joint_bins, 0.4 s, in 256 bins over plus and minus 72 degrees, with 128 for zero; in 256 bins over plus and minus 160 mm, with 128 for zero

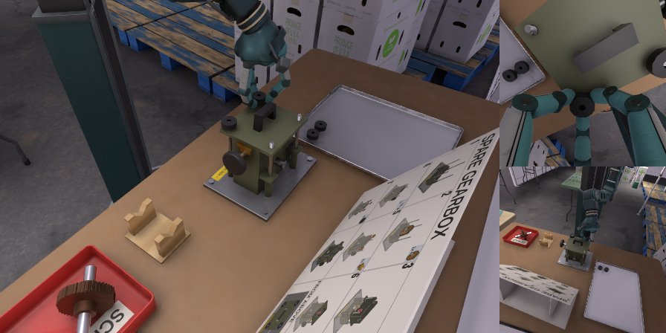R joints 67 -1 108 30 -80 133, 263 -288 162, 0 1 -100, -95 30 0, 24, tips 0 -20 151, 18 10 151, -18 10 151. Torso joints 817. Base. Camera 120 -893 571, 14 69 -70, 98 -19 1

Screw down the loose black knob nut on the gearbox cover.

118 123 133 94 147 184 16 128 126 130 131 130 130 125 130 131 128 128 128 128
